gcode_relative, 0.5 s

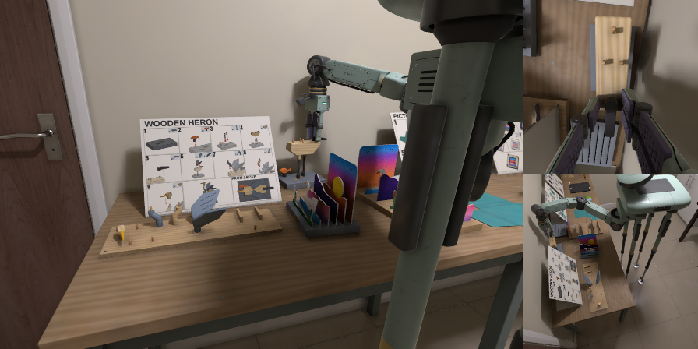R 820 -8 189, 0 0 -100, 98 18 0, 31. Base. Camera -156 398 364, 93 -19 -31, -20 -98 1

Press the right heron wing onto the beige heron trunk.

G91 G1 X-21.5 Y25.9 Z28.3 A0.1 B-0.9 C-2.9 S63.7
